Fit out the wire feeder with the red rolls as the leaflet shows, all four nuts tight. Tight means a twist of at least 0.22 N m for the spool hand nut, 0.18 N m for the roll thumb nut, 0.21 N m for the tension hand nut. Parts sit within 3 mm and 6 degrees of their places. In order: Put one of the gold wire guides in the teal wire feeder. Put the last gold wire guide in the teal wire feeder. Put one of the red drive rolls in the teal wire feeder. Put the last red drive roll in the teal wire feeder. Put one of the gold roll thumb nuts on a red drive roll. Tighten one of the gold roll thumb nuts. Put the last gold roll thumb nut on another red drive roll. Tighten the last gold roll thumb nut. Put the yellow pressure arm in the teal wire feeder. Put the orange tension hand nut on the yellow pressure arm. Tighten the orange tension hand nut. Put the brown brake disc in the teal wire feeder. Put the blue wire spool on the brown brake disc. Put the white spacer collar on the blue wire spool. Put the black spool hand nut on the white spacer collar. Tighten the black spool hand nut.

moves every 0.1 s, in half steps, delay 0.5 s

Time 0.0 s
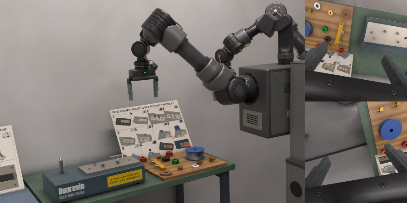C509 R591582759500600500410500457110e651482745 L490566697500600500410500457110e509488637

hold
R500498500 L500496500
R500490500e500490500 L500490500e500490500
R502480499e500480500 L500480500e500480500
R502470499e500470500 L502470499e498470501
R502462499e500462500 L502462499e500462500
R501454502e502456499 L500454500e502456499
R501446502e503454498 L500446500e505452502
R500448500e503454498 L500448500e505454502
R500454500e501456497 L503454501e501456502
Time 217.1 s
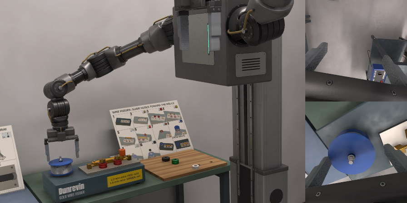C509 R403620667500600500596500527109e446525702 L525504464500600500541500409110e586426482

R590510562499500498492
R592512559497500499482
R596512557
R596514554499500498489
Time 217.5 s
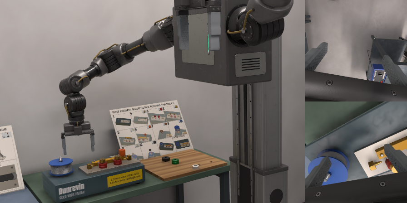C509 R421619684499600501596500527106e459521726 L525504464500600500541500409110e586426482

R598516549
R599516543500500500488
R604516539
R604516534500500500491
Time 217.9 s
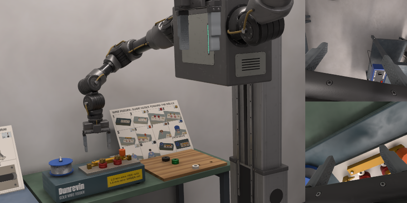C509 R440622697499600500596500527088e470516740 L525504464500600500541500409110e586426482

R605518529
R606520526500500500493
R606520521
R605520517
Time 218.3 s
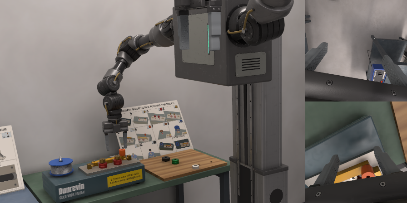C509 R458625706500600500596500527064e478512746 L525504464500600500541500409110e586426482

R606520510
R608522504e512528500
R608522502
R606524498498500501497
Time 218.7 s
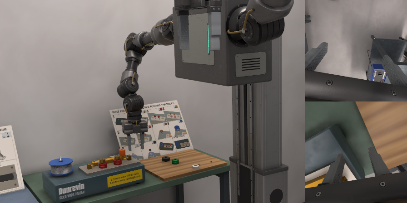C509 R480629712500600500596500527048e484508751 L525504464500600500541500409110e586426482

R607526495
R605526492
R603526488
R597528485
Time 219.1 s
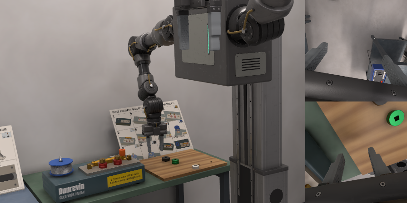C509 R503633715500600501596500527048e488511752 L525504464500600500541500409110e586426482

R581528485
R564526487
R543522490
R527518494
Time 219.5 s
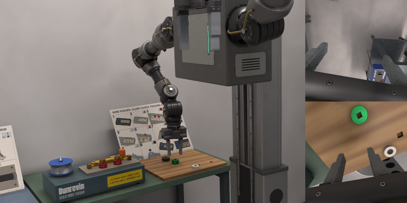C509 R525638714500600500596500527045e494524751 L525504464500600500541500409110e586426482

R510512497
hold
R500500500
hold
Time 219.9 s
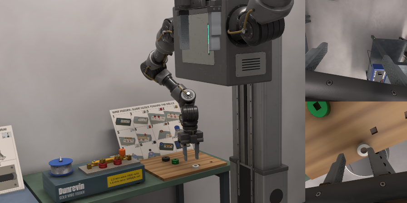C509 R544645711500600500596500527045e505539748 L525504464500600500541500409110e586426482

hold
hold
hold
R498502501
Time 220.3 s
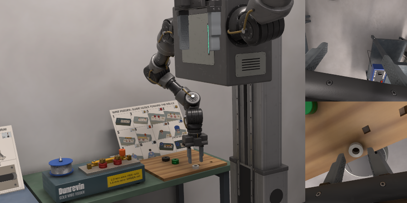C509 R546647710500600500596500527045e506541747 L525504464500600500541500409110e586426482

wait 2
R500502500
R499508498
R499518498
R500524500
R500524500
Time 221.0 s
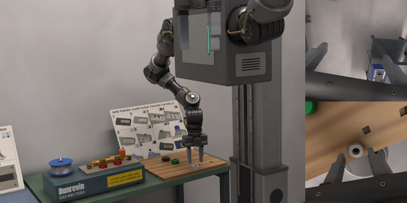C509 R546647710500600500596500527045e506541747 L525504464500600500541500409110e586426482

R500520500e494514490
R499514498
R499508498
R500502500
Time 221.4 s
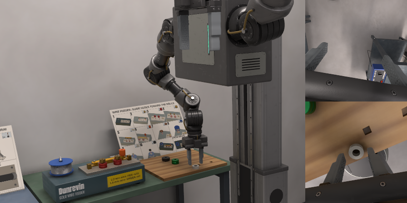C509 R546649710500600500596500527045e506542746 L525504464500600500541500409110e586426482

hold
R501500502500500500460
R500500500500500500460
R500500500500500500460
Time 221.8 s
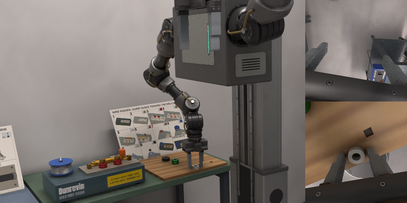C509 R546653710500600500596500527045e506545744 L525504464500600500541500409110e586426482

R498500501500500500460
hold
R500500500
hold
hold
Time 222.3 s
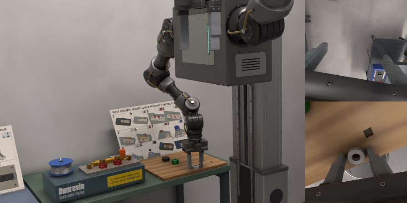C509 R546653710500600500596500527033e506545744 L525504464500600500541500409110e586426482

R489484501
R475468505
R450462509
R427462513500498500500
R408462516500496500500
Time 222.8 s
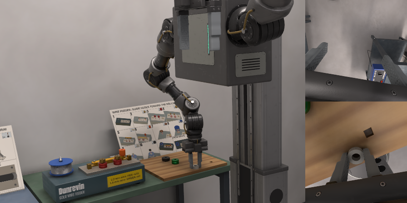C509 R545653710500600500596500527030e506545744 L525504464500600500541500409110e586426482

R399462515
R394462511499498498500
R390464508499496498500
R393466505
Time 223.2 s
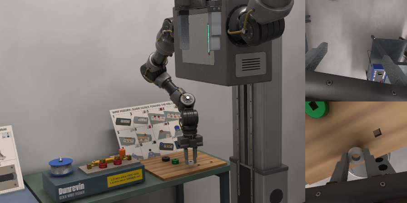C509 R538647712500600500596500527030e502539747 L525504464500600500541500409110e586426482

R393468500500496500500
R391468497
R390470492502496499500
R390472488502496499500
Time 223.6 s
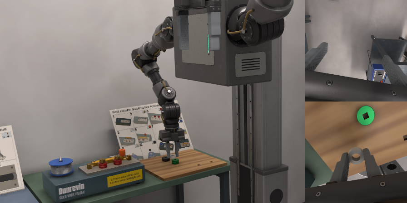C509 R517639715500600500596500530030e492523751 L525504464500600500541500409110e586426482

R390472483500496500500
R391472476500496500500
R393472472
R395474467500496500500
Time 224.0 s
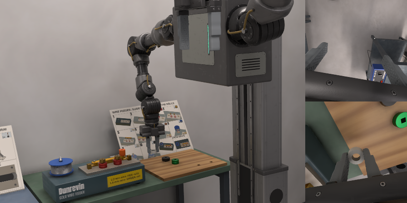C509 R494632714500600500595500532030e487511752 L525504464500600500541500409110e586426482

R396474461e460520469
R398476456502496499500e452522463
R399476453502496499500
R400478448500496500500
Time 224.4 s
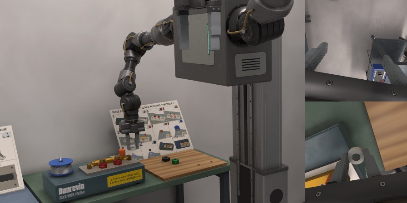C509 R471626710500600500594500535030e483508750 L525504464500600500541500409110e586426482

R403478444
R404478439501496502500
R410480436
R411482430500496500500
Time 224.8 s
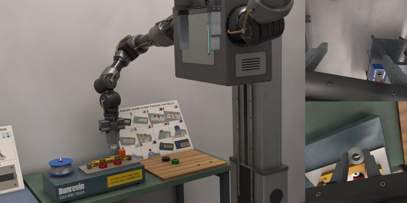C509 R449621702500600500593500537030e475512744 L525504464500600500541500409110e586426482

R411484426500496500500
R415486426e439508410
R421490427501498502500
R431494433501496502500
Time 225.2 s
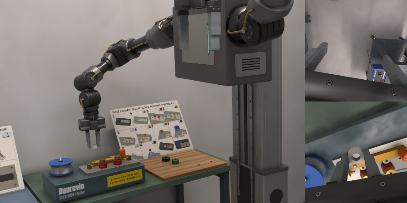C509 R429616690500600500592500540030e464517734 L525504464500600500541500409110e586426482

R448500444
R464506460
R477510476
R490508490
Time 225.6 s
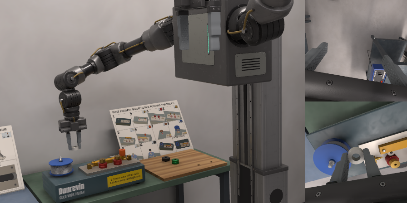C509 R411613675500600500591500542030e451521717 L525504464500600500541500409110e586426482

hold
hold
hold
hold
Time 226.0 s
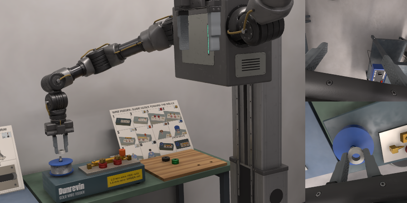C509 R400614664500600500590500543030e443522699 L525504464500600500541500409110e586426482

R500502500
R498508501
R498512501
R500512500
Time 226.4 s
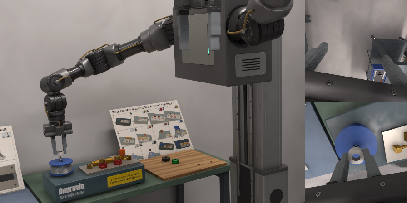C509 R400614664500600500590500543030e443522699 L525504464500600500541500409110e586426482

R500510500
R500510500
R500512500
R502512499
R500512500
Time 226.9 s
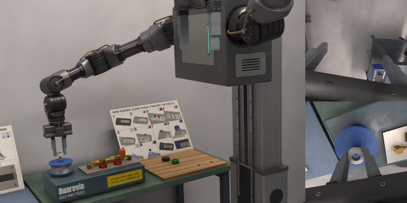C509 R399616664500600500590500543030e443523698 L525504464500600500541500409110e586426482

R501512502
R501512502
R500510500
R500510500
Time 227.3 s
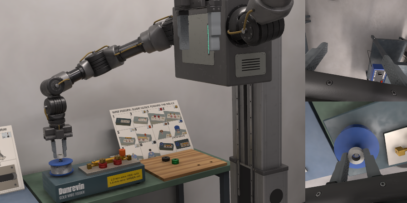C509 R399618664500600500590500543030e443525697 L525504464500600500541500409110e586426482

R500508500
hold
hold
hold
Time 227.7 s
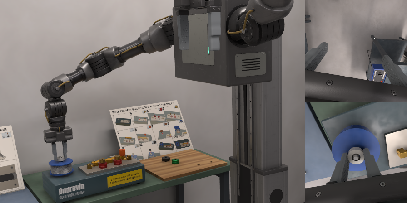C509 R400621664500600500590500543030e444526697 L525504464500600500541500409110e586426482

R500502500500500500511
hold
hold
hold
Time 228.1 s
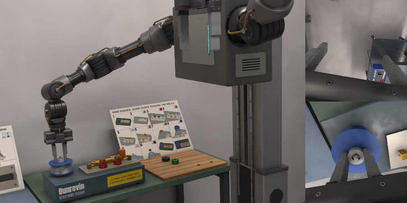C509 R400622664500600500590500543030e444526696 L525504464500600500541500409110e586426482

R500494500
R503476501
R508460507500498500500
R528456521500494500500
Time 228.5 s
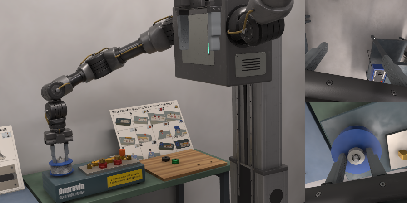C509 R399622664500600500590500543041e444526696 L525504464500600500541500409110e586426482

R553462537499490498500
R575474552499488498500
R586488560500486500500
R590500564500484500500
R590508564499484498503
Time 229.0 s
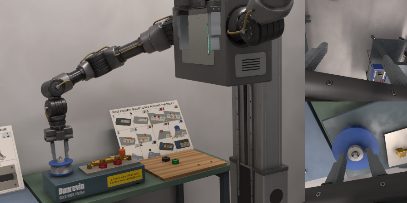C509 R400618665500600500590500544041e444524699 L525504464500600500541500409110e586426482

R590512562499484498500
R590514562499484498505e551474568
R590516562499484498500
R587518562500484500500
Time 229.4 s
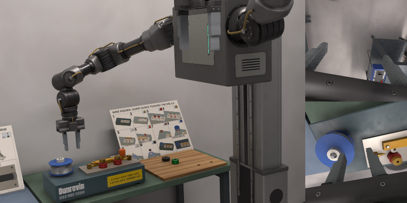C509 R414612674499600500586500551041e451521716 L525504464500600500541500409110e586426482

R588522563500484500500
R588522563500484500505
R587522562499484498500
R587524562499484498500
